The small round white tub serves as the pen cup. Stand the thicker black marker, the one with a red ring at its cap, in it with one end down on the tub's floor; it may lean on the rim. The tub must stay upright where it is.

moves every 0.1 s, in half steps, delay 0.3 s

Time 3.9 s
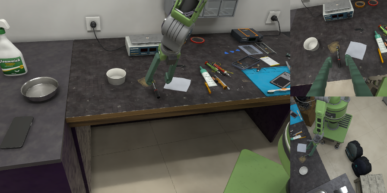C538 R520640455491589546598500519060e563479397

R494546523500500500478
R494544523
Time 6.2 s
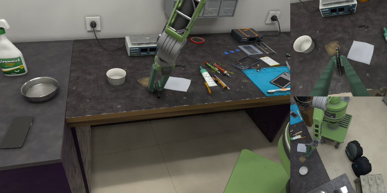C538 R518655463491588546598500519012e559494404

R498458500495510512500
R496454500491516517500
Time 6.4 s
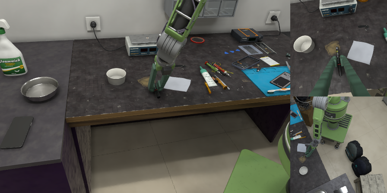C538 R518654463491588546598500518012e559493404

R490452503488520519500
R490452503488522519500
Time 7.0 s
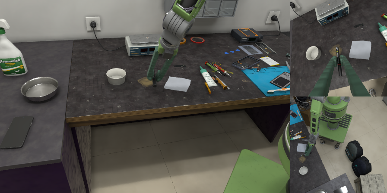C538 R515638464481590540598521498012e568479404

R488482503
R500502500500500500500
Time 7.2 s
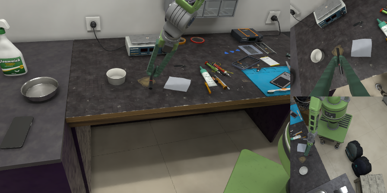C538 R513633465477590537595529490003e570476405

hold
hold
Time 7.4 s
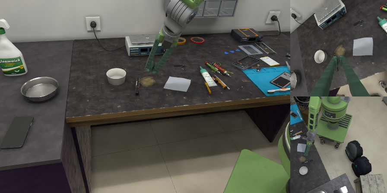C538 R512631465476590537595530488003e571474404

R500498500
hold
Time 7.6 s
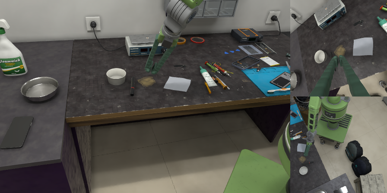C538 R512633465476590537595530489003e571475405

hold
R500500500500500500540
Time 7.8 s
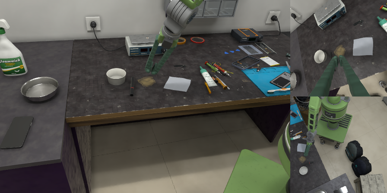C538 R512632465476590537595530489003e571475404

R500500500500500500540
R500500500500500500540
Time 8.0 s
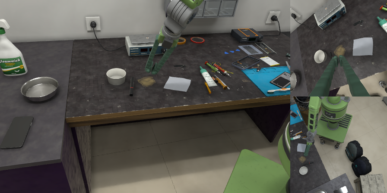C538 R512632465476590537595530489003e571475404

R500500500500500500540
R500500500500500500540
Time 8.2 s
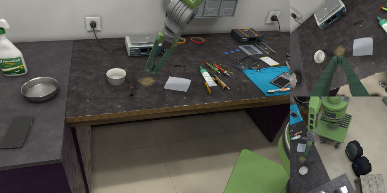C538 R512632465476590537595530489003e571475404

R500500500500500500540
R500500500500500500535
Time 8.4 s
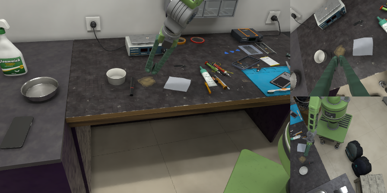C538 R512632465476590537595530489007e571475404

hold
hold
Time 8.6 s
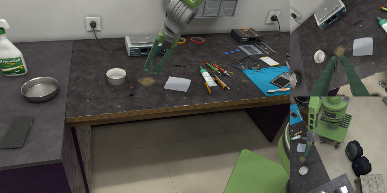C538 R512632465476590537595530489024e571475404

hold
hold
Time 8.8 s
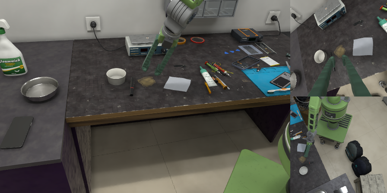C538 R512632465476590537595530489041e571475404

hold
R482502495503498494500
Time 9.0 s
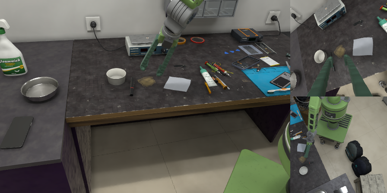C538 R512632465476590537595530489050e571475404

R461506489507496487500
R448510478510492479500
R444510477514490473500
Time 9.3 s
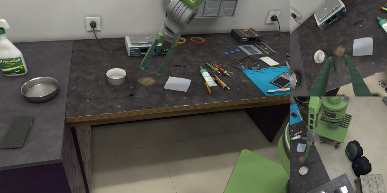C538 R512632465477590538595529489050e570476404

R440514475514490471500
R442520477514492471500
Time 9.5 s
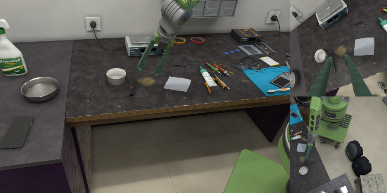C538 R507633463481590540597523492050e565479400

R457526487510494481500
R474526498505496492500
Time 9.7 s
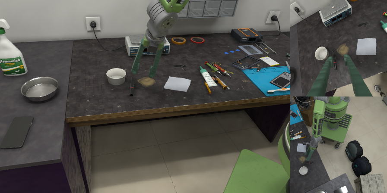C538 R500634460490589544599513497050e558485395

R488516503
R496506502502498500500
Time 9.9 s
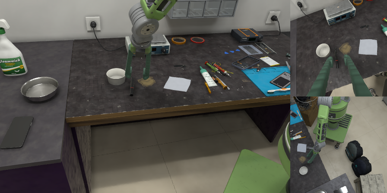C538 R493638458499588548600501501050e553493392

R498500500
hold
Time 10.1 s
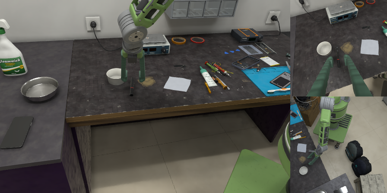C538 R492640458500587548600499501050e551496391

R498502502
R498512506
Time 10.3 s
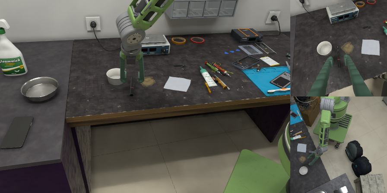C538 R492640458500587549600499502050e551496391

R499524514500500502494
R498538522500502502500
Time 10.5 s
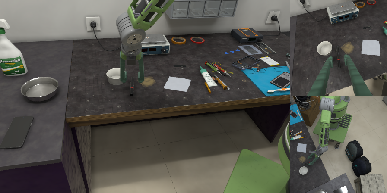C538 R492640458500587549600499502050e551496391

R498546526500502502488
R498546524
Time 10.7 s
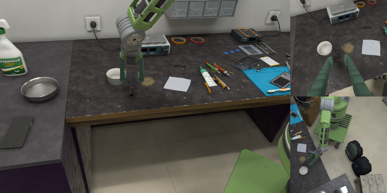C538 R491642459499587549600500502050e551499392

R498538522
R497528516
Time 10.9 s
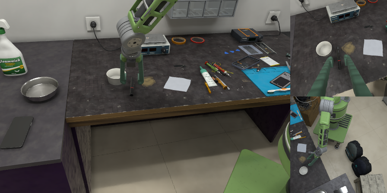C538 R491647462500587549600500501050e550504394

R499520510
hold
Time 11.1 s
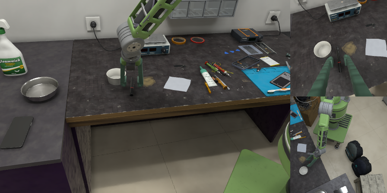C538 R491651464500587549600500501043e550509396

R500502502
hold
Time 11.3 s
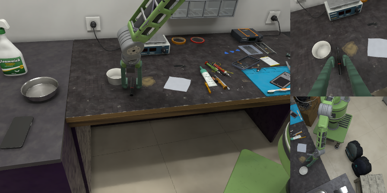C538 R491654466499587549600500501038e549511397

R500500500500500500469
hold
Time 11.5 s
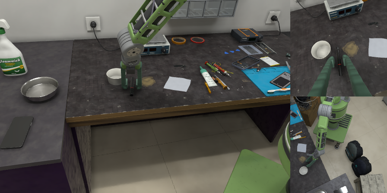C538 R491655466499587549600501501038e549511397

hold
hold
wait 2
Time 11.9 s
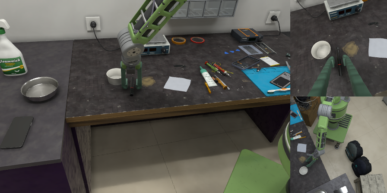C538 R491655466499587549600501501038e549511397

hold
hold
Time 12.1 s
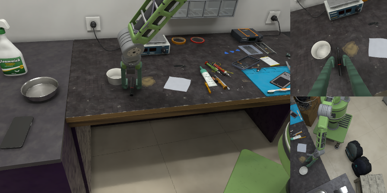C538 R491655466499587549600501501031e549511397

hold
hold
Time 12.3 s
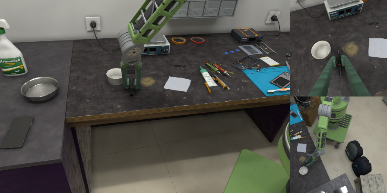C538 R491655466499587549600501501014e549511397

hold
hold
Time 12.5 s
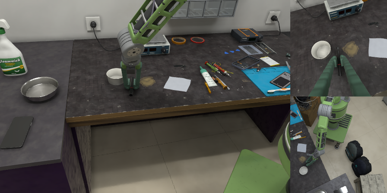C538 R491655466499587549600501501013e549511397

R500498500
R500486500500502502500
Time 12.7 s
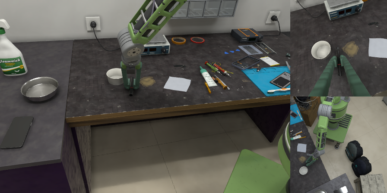C538 R491655466499587549600501501013e549511397

R500472500498502504500
R500460500497506512500
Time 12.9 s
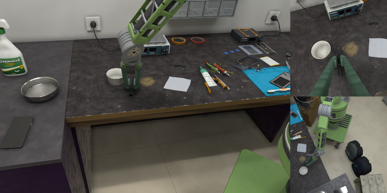C538 R491655466499587549600501501012e549511397

R500454500494512519500
R500452500492516521500
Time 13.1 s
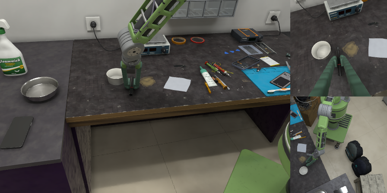C538 R491653466498587549600502500012e550508397

R500452500492516523500
R500452500492516523500
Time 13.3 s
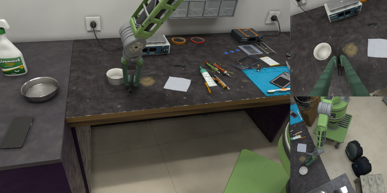C538 R491648466495587548600508497012e552501398

R500454500492516521500
R500460498491512517500
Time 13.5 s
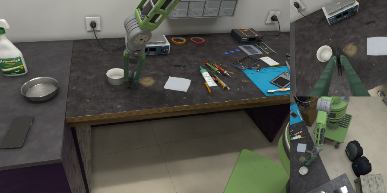C538 R490643466490588546598516490012e555495398

R500466500495508512500
R500480500
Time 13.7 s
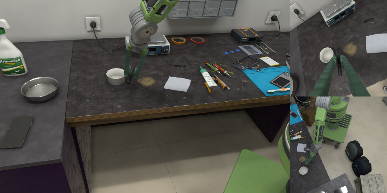C538 R491637466485588544596525484012e558489399

hold
R498500500500500500500
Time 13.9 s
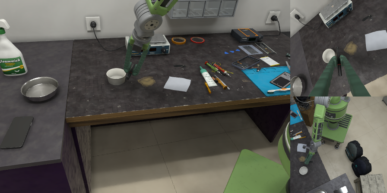C538 R490633466481588543593530479012e560485399

hold
R500498500500502502500
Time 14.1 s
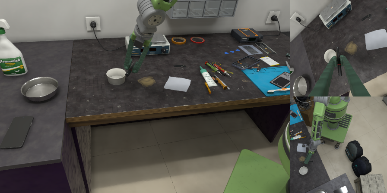C538 R491631466480588542592531478012e561485399

R498496500497504506500
R496494502493508513500
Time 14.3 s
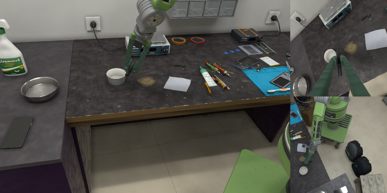C538 R490631466480588542592531478012e561485399

R497490506490514519500
R495486506488516523500
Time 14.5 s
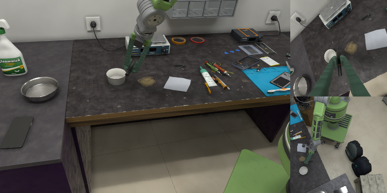C538 R490631466479588542592532477012e561484400

R493486507486518525500
R491488507484520525500
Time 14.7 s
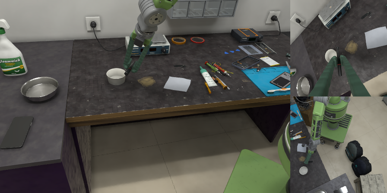C538 R490630466476588540589537472012e563483401

R489488509484520525500
R489488509484518525500
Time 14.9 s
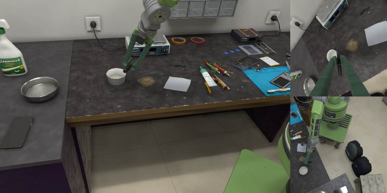C538 R489628467470588538583543465012e565481403

R489490509484518525500
R489492509482518526500
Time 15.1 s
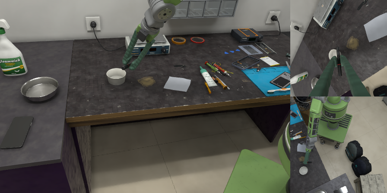C538 R488627468465587535575549455012e567480405

R489494511482518526500
R489494509480516524500
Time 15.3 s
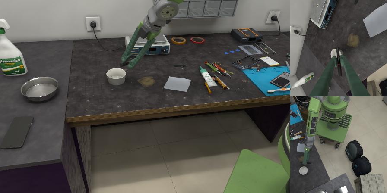C538 R486626469459585533567553447012e569480407

R487494509480516524500
R487494511480516524500
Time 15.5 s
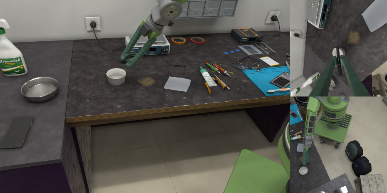C538 R485625470453583531557555439012e570480409

R487494513480516524500
R487496511478516524500
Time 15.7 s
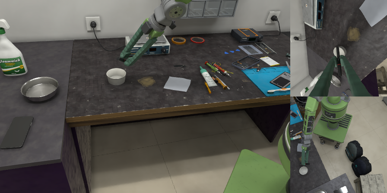C538 R484624471447581527548555431012e572481411

R487498513478516524500
R485498511478516524500
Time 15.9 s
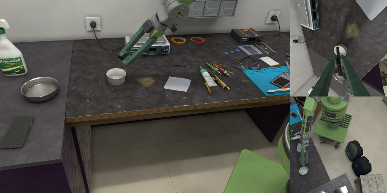C538 R482624473442578525538553424012e573482414

R487498511476514522500
R487500511476514522500
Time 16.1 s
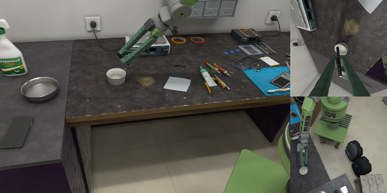C538 R480623474435573521526548416012e574485417

R487502513476512524500
R487504511476512522500
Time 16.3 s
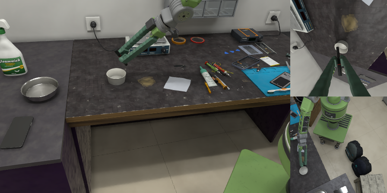C538 R479623475432570520519543412012e575487420

R487504511474512522500
R489504511474512522500
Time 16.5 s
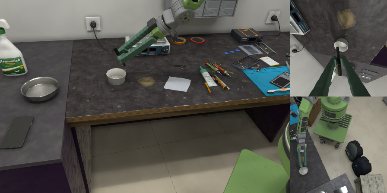C538 R477623477426565516509534406012e576491423

R489506511476510522500
R491508509476508520500
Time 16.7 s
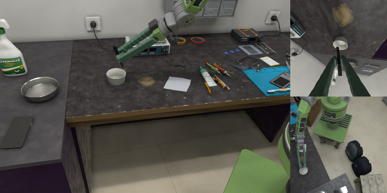C538 R476624478422562514504527404012e577495425

R492508505481506516500
R496506502487504511500
